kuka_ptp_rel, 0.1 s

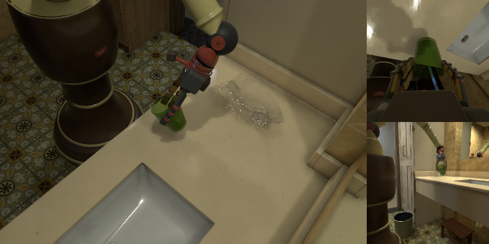R joints -2 36 35 62 -27 67 -14, 651 -94 897, -26 -44 -86, 55 -80 24, 80. Torso joints 244. Camera 1045 -508 1623, -37 46 -81, 75 66 3

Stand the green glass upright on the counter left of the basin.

PTP_REL {A1 -0.30, A2 2.31, A3 -1.19, A4 -1.59, A5 -1.13, A6 3.06, A7 -2.25}
GRIP(71.6)
